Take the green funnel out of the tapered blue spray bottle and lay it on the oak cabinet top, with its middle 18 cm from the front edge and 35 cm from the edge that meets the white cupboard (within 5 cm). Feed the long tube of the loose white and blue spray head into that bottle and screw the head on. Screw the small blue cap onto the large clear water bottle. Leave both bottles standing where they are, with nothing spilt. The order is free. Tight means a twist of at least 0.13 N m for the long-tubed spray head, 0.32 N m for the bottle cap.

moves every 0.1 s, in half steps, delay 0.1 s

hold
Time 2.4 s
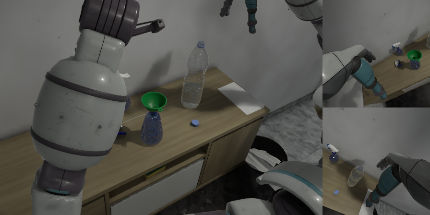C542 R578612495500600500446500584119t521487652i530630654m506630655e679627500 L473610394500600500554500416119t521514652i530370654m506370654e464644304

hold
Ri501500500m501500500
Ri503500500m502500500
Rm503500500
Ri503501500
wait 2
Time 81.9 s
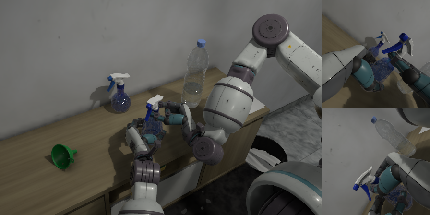C542 R510682449406506533533501594018t523527653i524574655m509556579e602615476 L507704446550530581585500447075t522491654i530399655m506393655e507725279

hold
Rt497515497
hold
hold
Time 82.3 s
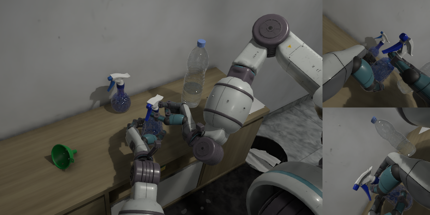C542 R510682449406506533533501594017t523527653i524574655m509556579e602615476 L507704446550530581585500447075t522491654i530399655m506393655e507726279

hold
hold
hold
hold
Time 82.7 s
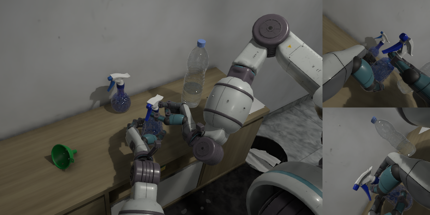C542 R510682449406506533533501594017t523527653i524574655m509556579e602615476 L507704446550530581585500447075t522491654i530399655m506393655e507726279

hold
hold
hold
hold
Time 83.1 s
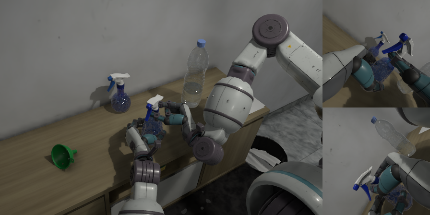C542 R510682449406506533533501594017t523527653i524574655m509556579e602615476 L507704446550530581585500447075t522491654i530399655m506393655e507726279

hold
hold
hold
hold
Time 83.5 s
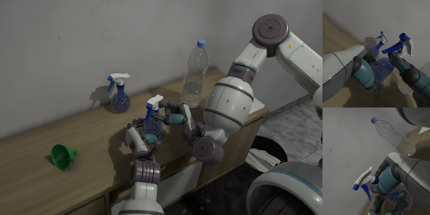C542 R510682449406506533533501594017t523527653i524574655m509556579e602615476 L507704446550530581585500447075t522491654i530399655m506393655e507726279

hold
hold
hold
hold
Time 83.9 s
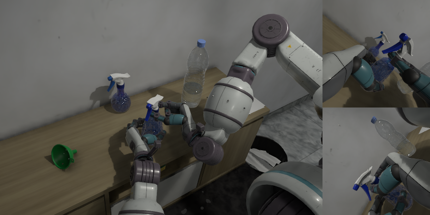C542 R510682449406506533533501594017t523527653i524574655m509556579e602615476 L507704446550530581585500447075t522491654i530399655m506393655e507726279

Rt496515496
hold
hold
hold
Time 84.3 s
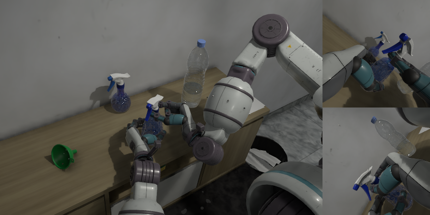C542 R510682449406506533533501594017t523528653i524574655m509556579e602615476 L507704446550530581585500447075t522491654i530399655m506393655e507726279

hold
R500504500t497511498i501492497
R497504497t499504499i500497499
R496502496t500499500i500501500
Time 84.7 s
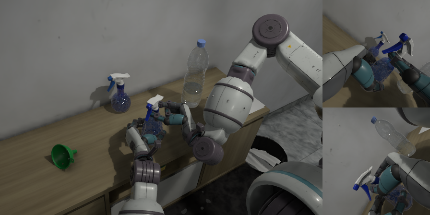C542 R510682449406506533533501594018t523527653i524574655m509556579e602615475 L507704446550530581585500447075t522491654i530399655m506393655e507726279

R499500493
R516498491t500499500i500501500
R533496486t500499500e500480494
R543492485t500497500i500501500e495464483
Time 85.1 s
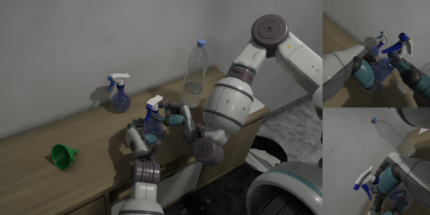C542 R511682448406506533533501594020t523526653i524577655m509556579e602615475 L507704446550530581585500447075t522491654i530399655m506393655e507725279

R542490483501500499500t499495500i499506500m500500502e496464484
R536488486503496494500t499497500i499510500m500498508
R529484493505492487500t499500501i499509500m500498509
R518474499509484478500t499502501i499506500m500498509e542438504
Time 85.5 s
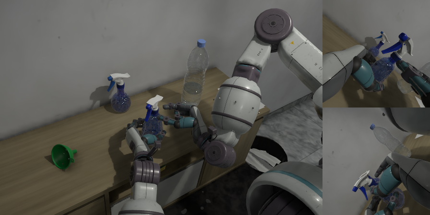C542 R519680444405507531532500595026t523523653i523582655m509555581e602608473 L507704446550530581585500447075t522491654i530399655m506393655e507725279

R508468500514476468500t499503500m500500507e561422507
R503462500516472464500t499503500e576418509
R501462501514472462500t500504500e593434520
R501464504514472462500t500503500e608456534
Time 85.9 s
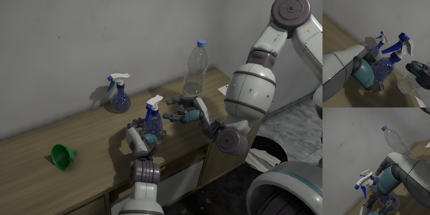C542 R522675443405524519516486598025t521525653i523588655m509554592e613594474 L507704446550530581585500447075t522491654i530399655m506393655e507725279

R501464507514470462500e615474538
R500462506514470462500e616480537
R498462504514470462500e609484530
R497464503514470465500e601490524
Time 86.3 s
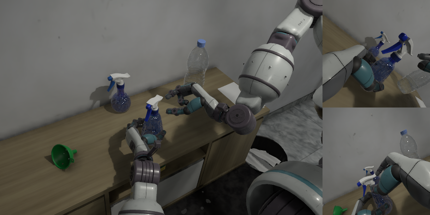C542 R522668444412548505491475596023t522528653i523588655m509554592e635587481 L507704446550530581585500447075t522491654i530399655m506393655e507725279

R496466504514470465500e587496517
R493468504514470462500e576496514
R488468505514470462500e559496508
R484474506514470465500e539500504
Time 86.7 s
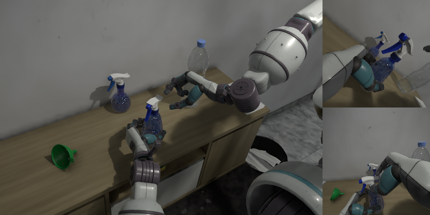C542 R522663444428569495465471589023t522528653i523588655m509554592e652585484 L507704446550530581585500447075t522491654i530399655m506393655e507725279

R481478506514472465500e525498504
R477480508514472462500e507500502
R474484508514472462500e491506503
R470488509514472465500e479512503
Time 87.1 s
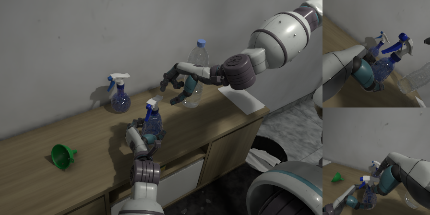C542 R520659445450586491441474576023t522528653i523588655m509554592e657584485 L507704446550530581585500447075t522491654i530399655m506393655e507725279

R467490509514472465500e466522507
R464492509514470465500e453532508
R464494509516470464500e443540509
R466498507516472464500e436532502
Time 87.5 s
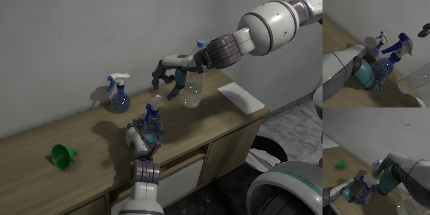C542 R514657446476597493421485560023t522528653i523588655m509554592e651588486 L507704446550531581585500447075t522491654i530399655m506393655e507725279

R469498507514474465500e437510488
R480498502509482478500
hold
R501498501
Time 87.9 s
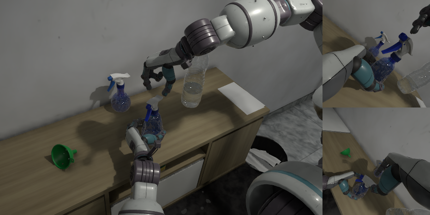C542 R509657448500600500410500544023t522528653i523588655m509554592e638591484 L507704446550530581585500447075t522491654i530399655m506393655e507726279

L501500501
hold
R499500499
R499500499
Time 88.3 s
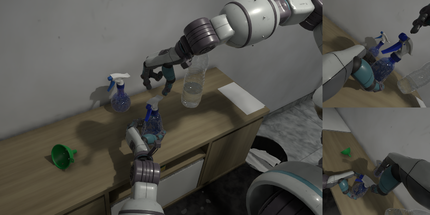C542 R509656448500600500410500544023t522528653i523588655m509554592e639591485 L507704446550531581585500447075t522491654i530399655m506393655e507725279

hold
R499502501
hold
hold
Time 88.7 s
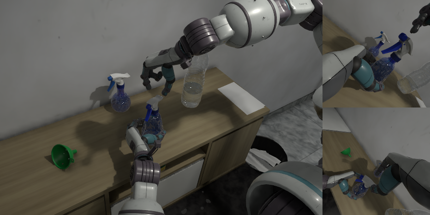C542 R509656448500600500410500544023t522528653i523588655m509554592e639591484 L507704446550531581585500447075t521491654i530399655m506393655e507726279

hold
hold
hold
Rt500497501i500505501m499500505
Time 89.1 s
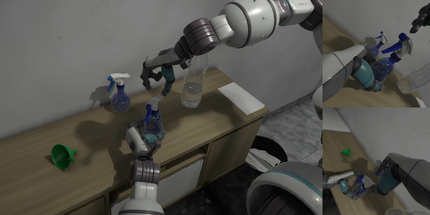C542 R509657448500600500410500544023t522528653i523588655m509554592e639592485 L507704446550531581585500447075t521491654i530399655m506393655e507726279

Rt499485502i501514502m498505525
Rt500470501i503529501m497531551
Rt500466498i508534498m499560554
Rt501473497i509525497m502569536
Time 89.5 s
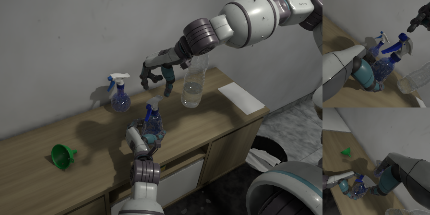C542 R509657448500600500410500544047t521514655i524603657m507559619e639592485 L507704446550531581585500447075t521491654i530399655m506393655e507726279

Rt500484497i508514497m502543511
Rm502523501
hold
hold
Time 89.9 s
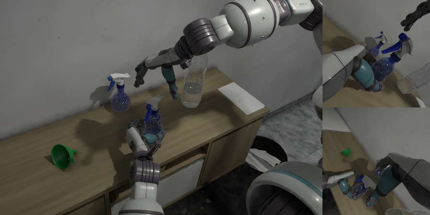C542 R509657448500600500410500544119t521486652i533629654m508625654e639592485 L507704446550530581585500447075t521491654i530399655m506393655e507726279

hold
hold
hold
hold
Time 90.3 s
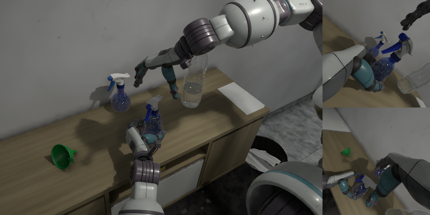C542 R509657448500600500410500544119t521486652i534630654m509630655e639592485 L507704446550530581585500447075t521491654i530399655m506393655e507726279

hold
hold
hold
hold
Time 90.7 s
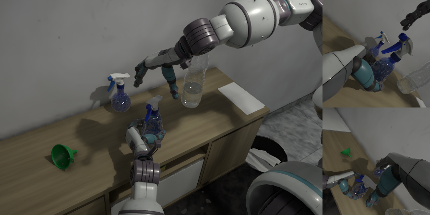C542 R509657448500600500410500544119t521486652i534630654m509630655e639592484 L507704446550530581585500447075t521491654i530399655m506393655e507726279

hold
hold
hold
hold
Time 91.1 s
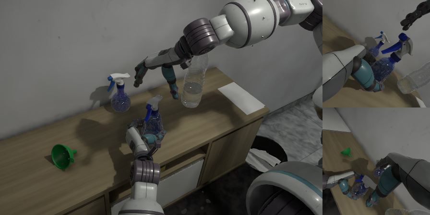C542 R509657448500600500410500544119t521486652i534630654m509630655e639592485 L507704446550530581585500447075t521491654i530399655m506393655e507726279

hold
hold
hold
hold
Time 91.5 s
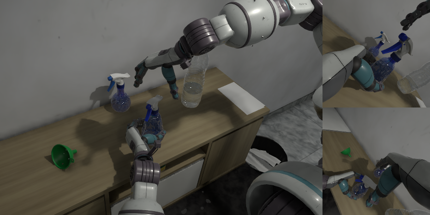C542 R509657448500600500410500544119t521486652i534630654m509630655e639592485 L507704446550530581585500447075t521491654i530399655m506393655e507726279

hold
hold
hold
hold
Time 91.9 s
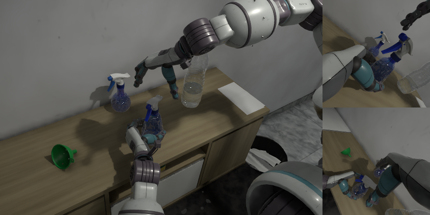C542 R509657448500600500410500544119t521486652i534630654m509630655e639592485 L507704446550531581585500447075t521491654i530399655m506393655e507726279

hold
hold
hold
hold
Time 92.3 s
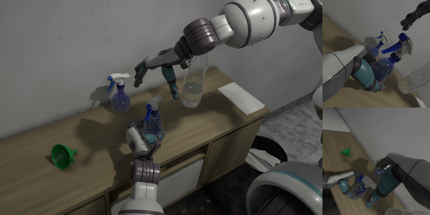C542 R509657448500600500410500544119t521486652i534630654m509630655e639592485 L507704446550530581585500447075t521491654i530399655m506393655e507726279

hold
hold
hold
hold
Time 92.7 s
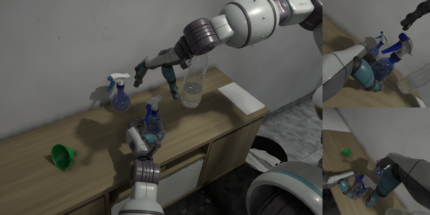C542 R509657448500600500410500544119t521486652i534630654m509630655e639592485 L507704446550531581585500447075t521491654i530399655m506393655e507726279

hold
hold
hold
hold
